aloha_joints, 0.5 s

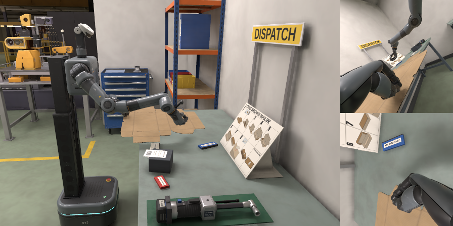R joints 35 29 -1 67 57 -67 111, 758 -300 982, 57 80 -18, 19 -34 -92, 0, tips 15 45 122, 24 51 125, 6 50 124, -13 52 121. L joints -33 54 -38 135 26 0 -12, 320 85 879, 38 -44 -81, -53 61 -59, 0, tips 15 -45 122, 24 -51 125, 6 -50 124, -13 -52 121. Torso joints 726. Base. Camera 498 -1813 1522, 10 94 -31, 100 -10 1
[-0.579, 0.951, -0.670, 2.348, 0.458, -0.004, -0.207, 0.00, 0.015, -0.045, 0.122, 0.024, -0.051, 0.125, 0.006, -0.050, 0.124, -0.013, -0.052, 0.121, 0.618, 0.507, -0.012, 1.164, 0.986, -1.168, 1.935, 0.00, 0.015, 0.045, 0.122, 0.024, 0.051, 0.125, 0.006, 0.050, 0.124, -0.013, 0.052, 0.121, 0.726, 0.000, 0.000, 0.000]

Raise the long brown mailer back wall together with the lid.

[-0.551, 0.918, -0.718, 2.260, 0.456, 0.049, -0.231, 0.00, 0.021, -0.071, 0.108, 0.023, -0.033, 0.116, 0.006, -0.041, 0.120, -0.013, -0.052, 0.121, 0.608, 0.496, -0.017, 1.167, 0.978, -1.154, 1.935, 1.00, 0.017, -0.013, 0.122, 0.029, 0.104, 0.124, 0.006, 0.105, 0.125, -0.017, 0.104, 0.122, 0.726, 0.000, 0.000, 0.000]
